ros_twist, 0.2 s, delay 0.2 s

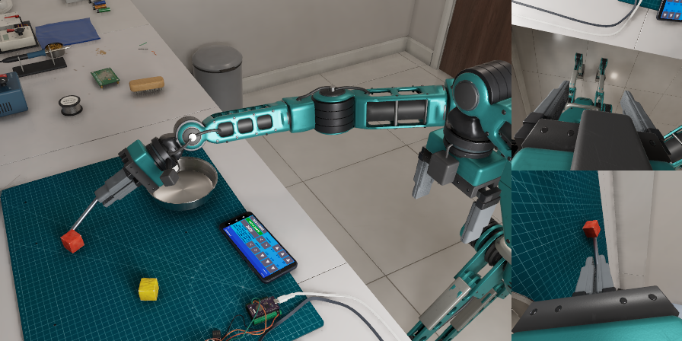R 780 -460 57, 90 1 -43, 43 3 90, 8. L 345 -32 198, 0 0 -100, 0 -100 0, 94. Camera 837 321 726, -34 -69 -64, -89 45 -1

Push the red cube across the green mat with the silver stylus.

right_twist: {linear: {x: -0.010, y: 0.024, z: -0.002}, angular: {x: 0.00, y: 0.00, z: 0.32}}
right_gripper: {position: 0.000}
left_twist: {linear: {x: 0.000, y: 0.000, z: 0.000}, angular: {x: 0.00, y: 0.00, z: 0.00}}
left_gripper: {position: 0.094}
